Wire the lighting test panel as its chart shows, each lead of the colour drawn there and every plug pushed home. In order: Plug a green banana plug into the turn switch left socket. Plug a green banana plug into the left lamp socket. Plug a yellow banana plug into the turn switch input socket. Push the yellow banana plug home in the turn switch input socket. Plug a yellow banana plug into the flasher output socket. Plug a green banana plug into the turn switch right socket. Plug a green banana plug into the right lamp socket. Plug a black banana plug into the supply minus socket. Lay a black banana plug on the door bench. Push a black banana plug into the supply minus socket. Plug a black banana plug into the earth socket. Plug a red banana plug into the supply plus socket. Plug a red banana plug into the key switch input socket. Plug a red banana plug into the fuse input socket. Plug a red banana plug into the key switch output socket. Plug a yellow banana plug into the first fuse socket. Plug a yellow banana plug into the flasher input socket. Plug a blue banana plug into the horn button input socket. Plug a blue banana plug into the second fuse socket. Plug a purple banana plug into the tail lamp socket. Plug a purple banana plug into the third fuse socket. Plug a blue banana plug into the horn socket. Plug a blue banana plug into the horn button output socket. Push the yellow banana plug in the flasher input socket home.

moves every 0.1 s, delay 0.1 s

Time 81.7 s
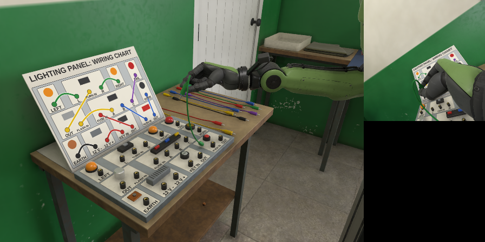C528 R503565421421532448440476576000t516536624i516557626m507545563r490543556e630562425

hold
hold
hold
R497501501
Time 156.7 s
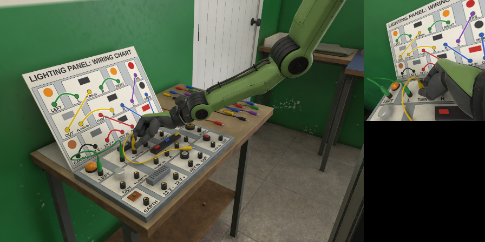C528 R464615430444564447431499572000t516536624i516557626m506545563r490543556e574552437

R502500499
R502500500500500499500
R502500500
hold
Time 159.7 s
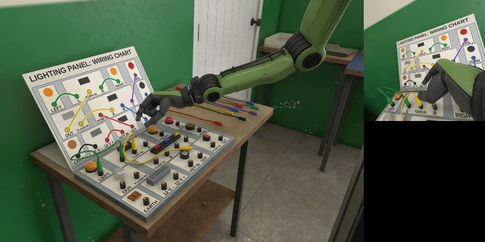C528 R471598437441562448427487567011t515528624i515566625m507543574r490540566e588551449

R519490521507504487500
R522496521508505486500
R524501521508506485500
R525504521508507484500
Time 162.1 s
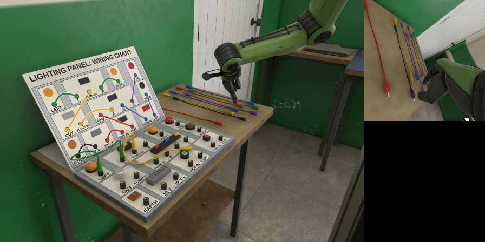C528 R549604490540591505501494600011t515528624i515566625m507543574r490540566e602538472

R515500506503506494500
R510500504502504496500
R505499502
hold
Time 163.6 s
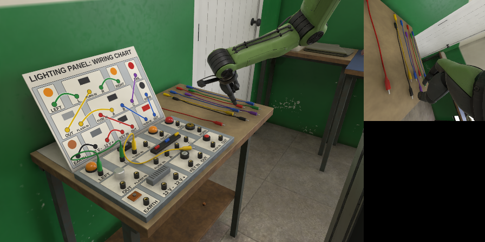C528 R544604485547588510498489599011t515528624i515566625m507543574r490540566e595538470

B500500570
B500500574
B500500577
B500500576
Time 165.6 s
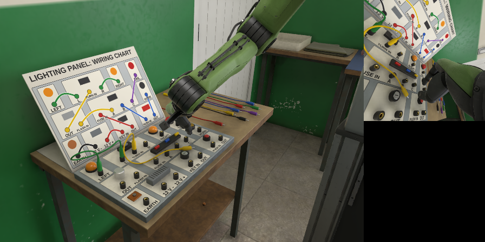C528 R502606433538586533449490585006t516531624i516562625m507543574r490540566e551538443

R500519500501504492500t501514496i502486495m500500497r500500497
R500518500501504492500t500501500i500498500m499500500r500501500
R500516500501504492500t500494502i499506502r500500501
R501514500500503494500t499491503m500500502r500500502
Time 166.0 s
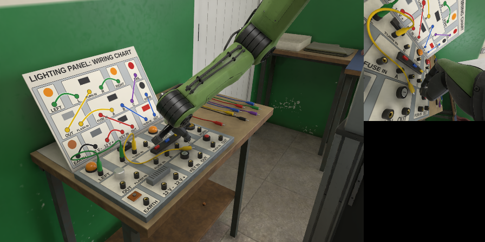C528 R503614433551580531453495588000t516538622i517555623m506543573r490540564e548542435

R501510500500501496500
R500506500500501497500
hold
R500501500
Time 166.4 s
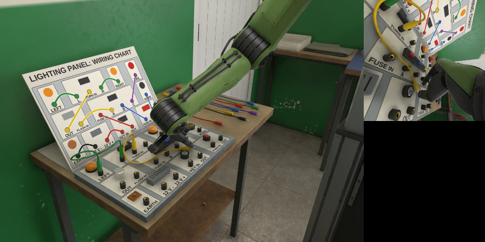C528 R503618433557577530455498589007t515531625i516562625m506544574r490540566e546544430

R500500500
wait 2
R500501500500500501500
R500502500499500501500
R501504500499500502500
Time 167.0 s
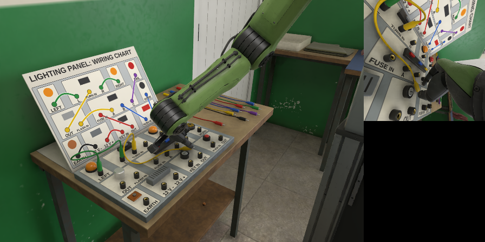C528 R503618433556577529455498589007t515531625i516562626m506544574r490540566e546544430

R501505500499500502500
R501506500499500503500
R501506501498500503500
R501504501
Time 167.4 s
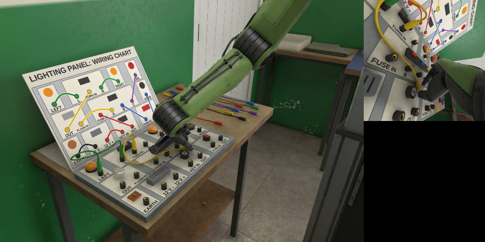C528 R503621433553580528456498590007t515531625i516562626m506544574r490540566e547544430

R501502500499500501500
R500501500
hold
R500500500
hold
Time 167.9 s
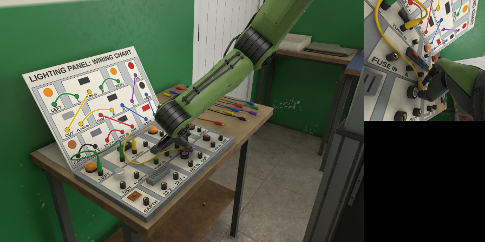C528 R503622433552581527455498589007t515531625i516562626m506544574r490540566e548544431

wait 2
Rt500506500i500496500
Rt500507500i500495500
Ri500495500
Rt500502499i500498499
Rt501512496i502488496m500500499r500500499
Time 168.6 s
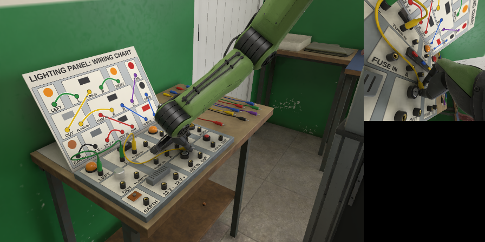C528 R503622433552581527455498589002t515535625i515560626m506544574r490540566e548544431

Rt502522491i504479491m500500497r500500497
Rt503529487i505473487
Rm500500497r500500497
Ri504473487m500500497r500500497
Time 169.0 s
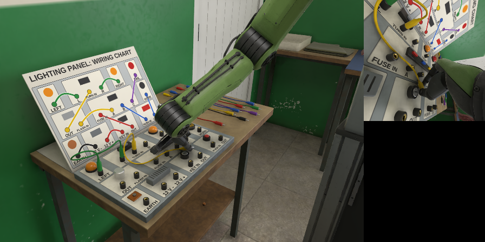C528 R503622433552581527455498589000t515537624i517558625m506544572r490540563e548544431

Rt504527488m500500497
Rm500500497r500500497
hold
R500499500500500500500m500500497r500501497
R500498501
R500495501501500499500
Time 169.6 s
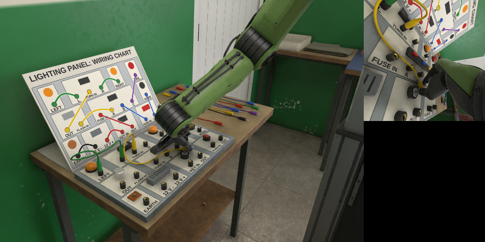C528 R503622433552581527455498589000t515537624i517558625m507544567r490541558e548544431

R499491500502501499500t505527488m500500497r500501499
R499489500503501499500
R499488500503501498500
R500488501503501498500m500501499r500501499
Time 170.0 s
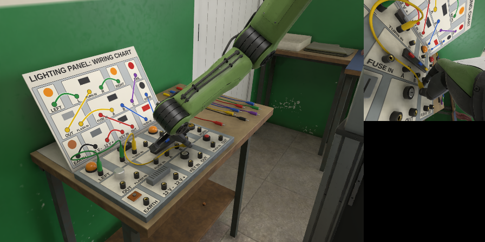C528 R503619433553580529456496590000t515537624i517558625m507544564r490542557e547544431

R500488501503501499500
R500491501502501499500
R499494500
hold
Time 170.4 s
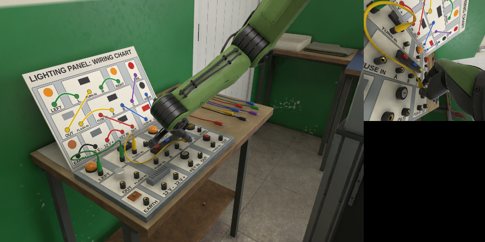C528 R503614434555577531457494590000t515537624i517558625m507545563r490543556e546543432

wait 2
R501500500500500500500
hold
R500499500
R497497499500499501500
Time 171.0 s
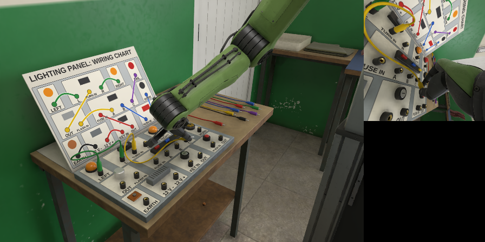C528 R503613434555577532457494590000t515537624i517558625m507545563r490543556e546543432

R494493498499497503500
R489488497497494505500
R484483495496491507500
R480478494495488509500
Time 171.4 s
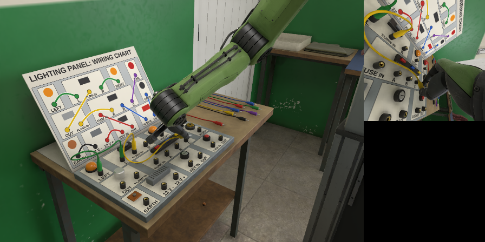C528 R500610433551580533453493588000t515537624i517558625m507545563r490543556e546542435

R479475492495487511500
R478473491495486511500
R478474489495485510500
R479476488495485510500
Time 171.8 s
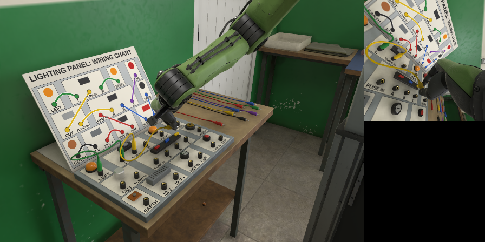C528 R490600430531588535438491578000t515537624i517558625m507545563r490543556e545536443

R479477487495485510500t506527488
R480479486494485509500
R480481485494485509500
R480485484493485508500t504524490i503476489
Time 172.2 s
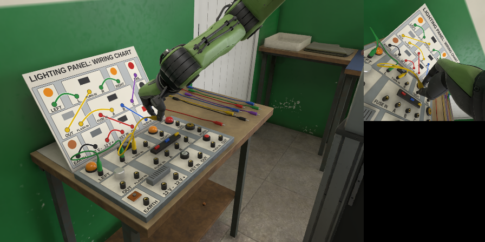C528 R480590424511594532424487563000t516537624i517558625m507545563r490543556e542529450

R480488483493485508500t503516494i502484494
R480491482492485507500t502512496i500488496
R480494480490485507500i500487495
R480498478489486506500t503514496i502486495
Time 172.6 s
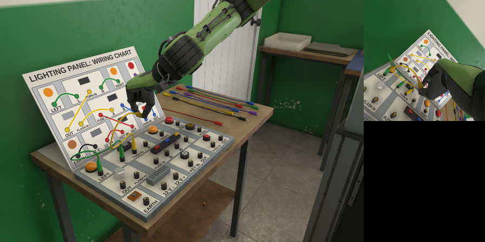C528 R471584416493597523413483546000t517536624i517559626m507545563r490543556e538522455

R482501478488487505500t502516494i503483493
R483503478487487505500t501520493i503481492
R485505479485488504500t501522491i504478490
R487508480484490503500t501525489i505477489
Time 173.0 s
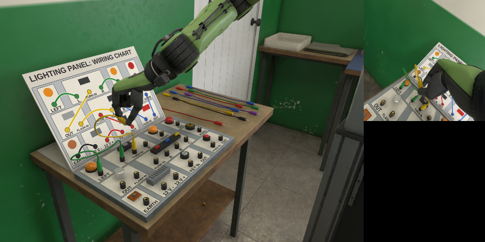C528 R462584405483598503407483531000t519537624i516558625m507545563r490543556e536518457

R489511483484491502500t501525488i505475488
R491513486484492501500t500525488
R494516489484493500500
R497518491483495499500t500523489
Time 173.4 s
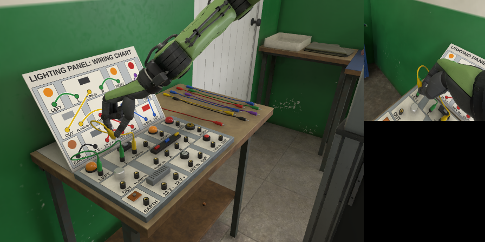C528 R458588396481596478403486522000t519541623i516554624m507545563r490543556e537518457

R500520493483496499500
R503521494483497499500t496497502i499503502m500499512r500497510
R505522495482498498500t496499502i499502502
R506520496483499498500i500500502
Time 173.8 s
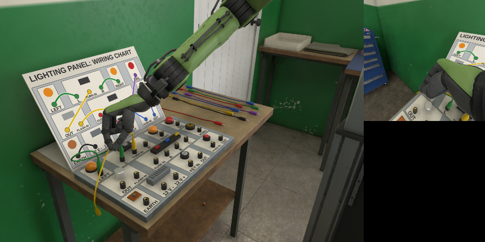C528 R458596392484587454402492518000t518543622i517553624m507544565r490542558e541524455

R507519498485499498500t498502500i500496500
R507516498488500499500t500506498i501493497m499500500
R506513499490500499500t501518493i503482492m500500497r500501498
R504508500493500500500t503527488i505474487r500500497
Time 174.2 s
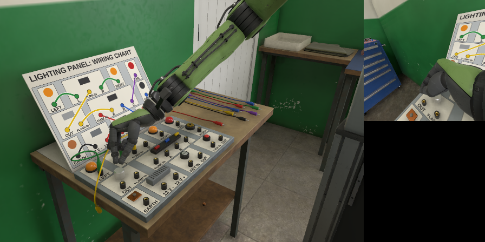C528 R461604390487575435402498518000t515541624i516553626m506544575r490540566e546530451

R503505500496500500500t503528487i505473486m500500497r500500497
Rm500500497r500500497
Ri505473486m500500497r500500497
Rm500500497r500500497
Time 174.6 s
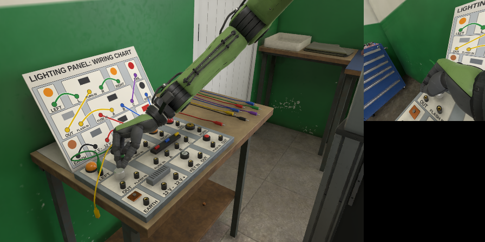C528 R462606390487570430402500518000t514544624i517552625m506544571r490540562e547532449

Rm500500497r500501497
Rm500500497r500501497
Rm500500497
Rt504523489i505475487
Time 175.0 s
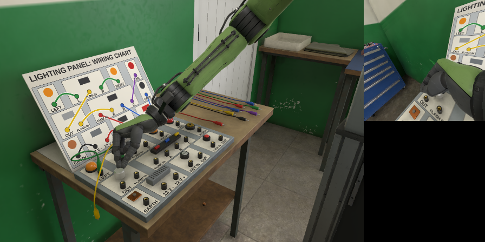C528 R462606390487571430402500518000t514545624i517553625m506544567r490541558e547532449

R500499499501498501500t502512494i502486493m500500503r500499503
R500497498504496503500t502496500i500501499m500499507r500499506
R500494497506493505500t501489501i499509500m500500505r500500507
R500493496508491507500i499508501r500500506
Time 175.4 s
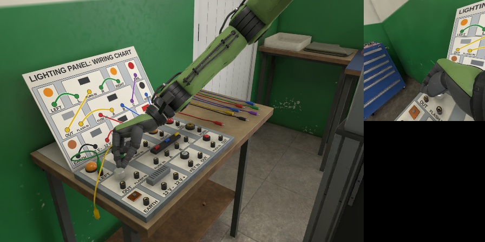C528 R462605390488572432401497515000t514543624i516553625m506543569r490540560e547532449

R499492495509489509500t500491501i499508501m500500502
R498491495510488510500t500494500i499506500m500500502
R498491494510488511500m500500502
R498492493511489511500t500496500i499504500m500500502
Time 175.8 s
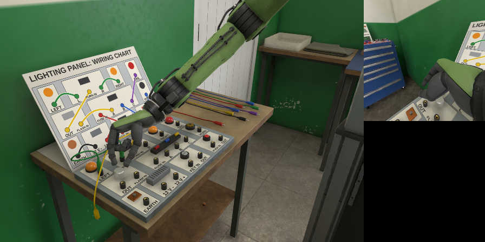C528 R462602388488579440401484499006t515532625i515562625m506544572r490540566e545530451

R498493493511489511500i500502500
R498494492511490511500t500497500i500503500
R498496492510490511500
R498497491511490512500t500498500
